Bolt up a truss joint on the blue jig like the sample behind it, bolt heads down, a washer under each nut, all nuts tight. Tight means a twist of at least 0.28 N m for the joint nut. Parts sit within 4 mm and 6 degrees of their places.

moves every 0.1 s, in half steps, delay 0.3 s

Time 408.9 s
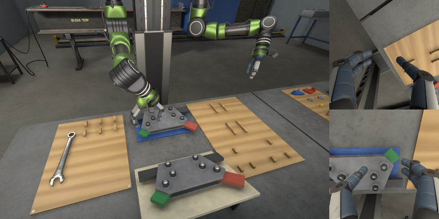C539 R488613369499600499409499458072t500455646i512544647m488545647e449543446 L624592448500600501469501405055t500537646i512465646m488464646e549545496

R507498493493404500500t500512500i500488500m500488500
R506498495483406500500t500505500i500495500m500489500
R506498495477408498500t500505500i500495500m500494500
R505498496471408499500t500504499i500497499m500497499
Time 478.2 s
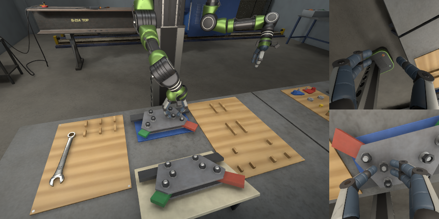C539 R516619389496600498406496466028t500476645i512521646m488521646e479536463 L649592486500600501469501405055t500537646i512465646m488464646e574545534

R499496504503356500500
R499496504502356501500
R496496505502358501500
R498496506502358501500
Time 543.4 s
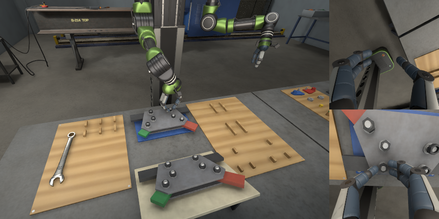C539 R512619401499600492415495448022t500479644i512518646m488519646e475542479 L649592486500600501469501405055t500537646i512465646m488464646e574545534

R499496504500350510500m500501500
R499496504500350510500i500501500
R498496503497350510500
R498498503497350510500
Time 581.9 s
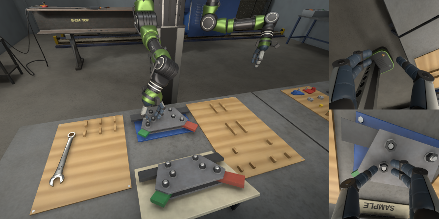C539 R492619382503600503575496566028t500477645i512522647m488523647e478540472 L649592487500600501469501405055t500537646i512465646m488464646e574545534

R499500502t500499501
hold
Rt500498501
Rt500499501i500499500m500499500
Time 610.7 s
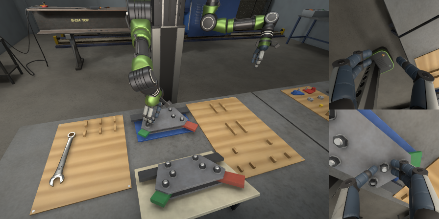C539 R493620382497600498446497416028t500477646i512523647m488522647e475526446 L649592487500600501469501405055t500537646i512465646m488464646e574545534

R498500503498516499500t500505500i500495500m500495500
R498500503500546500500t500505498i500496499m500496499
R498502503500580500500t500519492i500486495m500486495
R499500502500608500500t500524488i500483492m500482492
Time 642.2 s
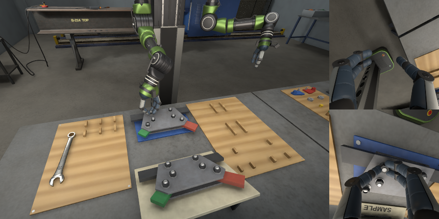C539 R488621394505600495590498543006t500487644i512511645m488510645e474543484 L649592486500600501469501405055t500537646i512465646m488464646e574545534

R502498501503648492500t500509497i500493498m500497499
R502498501503648492500t500506498i500495499m500499500
R502498501503648492500t500504499i500497499m500501500
R502498501504648491500t500502500i500498499m500502501
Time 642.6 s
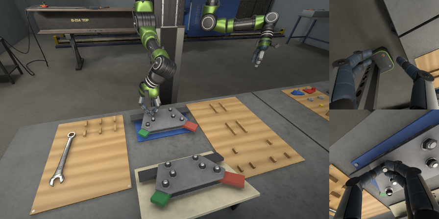C539 R488621394504600492597494475002t500489643i512510645m488507644e477541475 L648592487500600501469501405055t500537646i512465646m488464646e574545534

R502500501504648491500t500501500i500500499m500502501
R501500498503648490500t500501500i500501500m500502501
R501500498503648490500t500501500
R500500500503648490500t500503500i500499500
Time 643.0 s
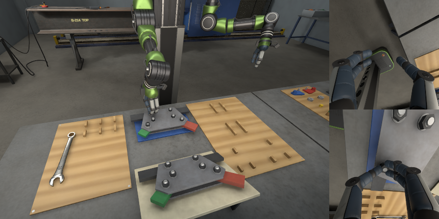C539 R488620394501600491539491409005t500488644i512510645m488510645e477537464 L649592487500600501469501405055t500537646i512465646m488464646e574545534

R499500502503648490500t500505499i500497499m500498499
R500500500501648488500
R500500500501648488500t500503499i500498500
R500500500501648488500t500502499i500500501m500499500
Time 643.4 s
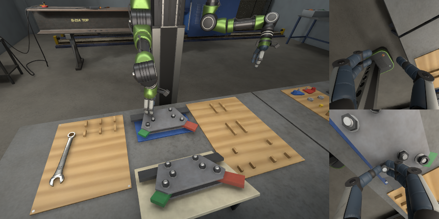C539 R489620394498600492461492408006t500487645i512511646m488511646e473537465 L649592487500600501469501405055t500537646i512465646m488464646e574545534

R500500500501650488500t500501500i500501501m500501501
R499500502500650490500t500501500
R499502502498650489500t500501500i500502500m500502501
R499502502498650489500
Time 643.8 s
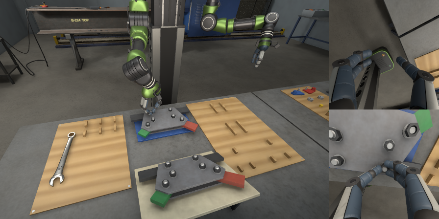C539 R489620394497600494411495455005t500487645i512509646m488510645e470540471 L649592487500600501469501405055t500537646i512465646m488464646e574545534

R499502502498648489500
R498502503498640489500
R498502503497632490500m500501501
R500502503496604492500t500503499i500501501
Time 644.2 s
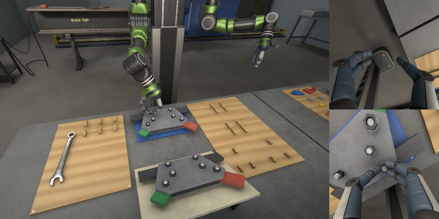C539 R489620394497600497410499543009t500485646i512511646m488511645e469544487 L649592487500600501469501405055t500537646i512465646m488464646e574545534

R500502503496566495500
Rt500505498i500499500m500499500
hold
Rt500504499
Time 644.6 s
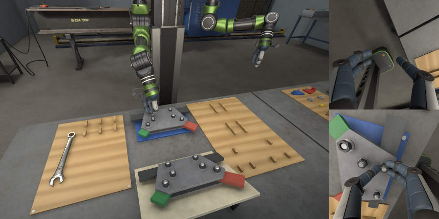C539 R489620394500600498451502587012t500484646i512512647m488513646e469545494 L649592487500600501469501405055t500537646i512465646m488464646e574545534

Rt500503499i500499499
Ri500499500
R500498503500498500500t500502500m500499500
R499494502500496500500t500500499i500500501m500501500
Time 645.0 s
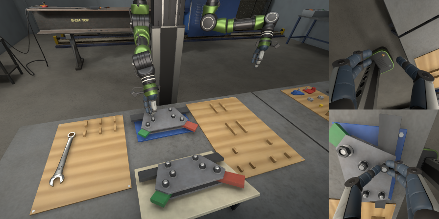C539 R489620394500600497455503589011t500484646i512513646m488513647e469545494 L649592487500600501469501405055t500537646i512465646m488464646e574545534

R499492502499472502500t500498500i500501500m500502500
R500492503499436504500t500497500i500503500m500503500
R500494503498402506500t500496500i500504499m500504500
R500496500498380506500t500493500i500508500m500507500
R500498500498366506500t500495500i500507500
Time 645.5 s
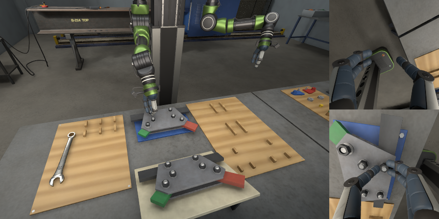C539 R489620394500600497449502586015t500482646i512514647m488514647e469545494 L649592487500600501469501405055t500537646i512465646m488464646e574545534

R501496498496360505500t500498500
R501498498498358506500m500502500
R500498500499356504500
R500498500500356507500
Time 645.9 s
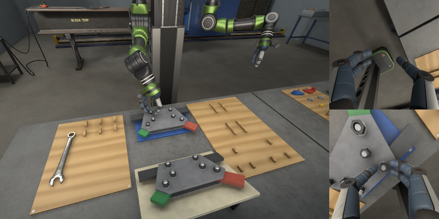C539 R489620394497600496404498529028t500476646i512521647m488521647e469544486 L649592487500600501469501405055t500537646i512465646m488464646e574545534

R500496503500356507500
R500496503501358508500
R499496504501358508500
R499496504501358508500
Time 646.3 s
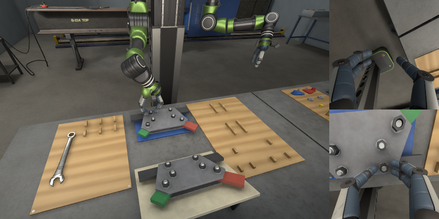C539 R489620394498600492412494453029t500476646i512522647m488522647e470541474 L649592486500600501469501405055t500537646i512465646m488464646e574545534

R499496504501358508500
R499496504500356510500
R498498503500356510500
R498498503500358510500
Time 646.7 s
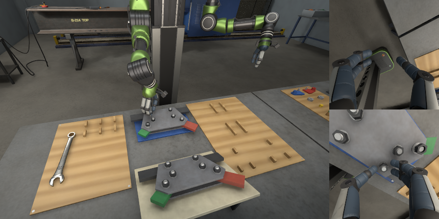C539 R489620394500600490461491408029t500476646i512522647m488522647e472538467 L649592487500600501469501405055t500537646i512465646m488464646e574545534

R499498502500358510500
R499498502500358510500
R498498503499356512500
R498498503499356512500
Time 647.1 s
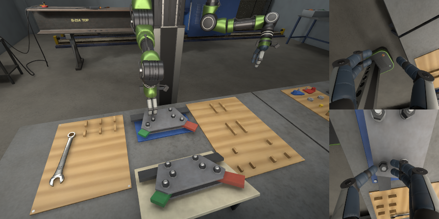C539 R488619394503599490538490408029t500476646i512522647m488522647e476537464 L649592487500600501469501405055t500537646i512465646m488464646e574545534

R499498502499356512500
R499498502497358510500
R499498502497358510500
R498498503497358510500
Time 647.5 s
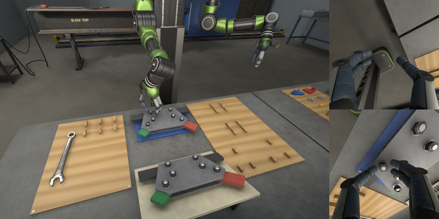C539 R489619394505600492592493462029t500476646i512522647m488522647e478539470 L649592487500600501469501405055t500537646i512465646m488464646e574545534

R498498503497356510500
R498500503496368509500
R497502500495396506500
R497504500495430504500
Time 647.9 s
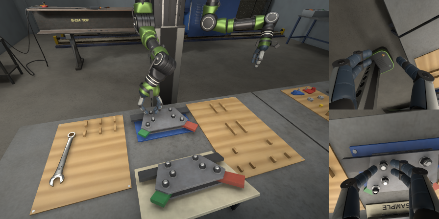C539 R489619394505600496593497538029t500476646i512522647m488522647e476543481 L649592487500600501469501405055t500537646i512465646m488464646e574545534

R499504502496460502500
hold
hold
R499500502
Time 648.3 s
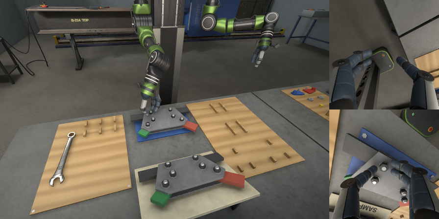C539 R489620394503600496559501581029t500476646i512522647m488522647e472545490 L649592487500600501469501405055t500537646i512465646m488464646e574545534

hold
hold
R497498500500488500500t500506500i500495500m500495500
R494498501502478501500
R494500501502484501500t500506500i500495500m500495500
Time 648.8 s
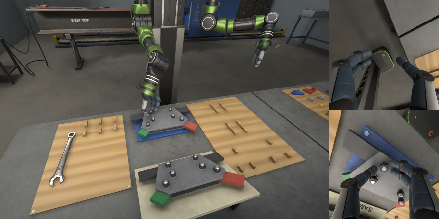C539 R489620394503600496555502584029t500476646i512522647m488522647e472545491 L649592487500600501469501405055t500537646i512465646m488464646e574545534

R496500502501504498500t500505500i500495500m500495500
R498502503501550496500t500512495i500491497m500491497
R499500504502594494500t500502500i500497500m500497500
R499500504500626493500t500506498i500497499m500496499
